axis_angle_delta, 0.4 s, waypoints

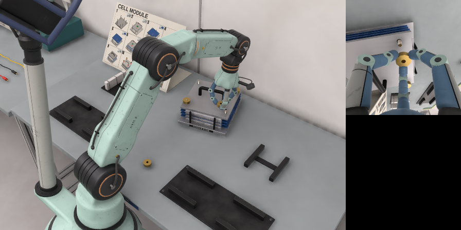R 499 -63 122, -14 5 -99, -93 34 15, 24, tips 0 -19 146, 16 10 146, -19 10 146. Base. Camera -400 -621 991, 56 50 -66, 65 -76 -2

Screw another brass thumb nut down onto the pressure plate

position: 0.5 -1.3 -0.1; rotation: 0.11 0.05 -0.99 0.1; gripper: 0.9; thumb: 0.0 0.5 -0.2; index: -0.8 -0.3 -0.3; middle: 0.8 -0.5 -0.4
base: 0.0 0.0 0.0
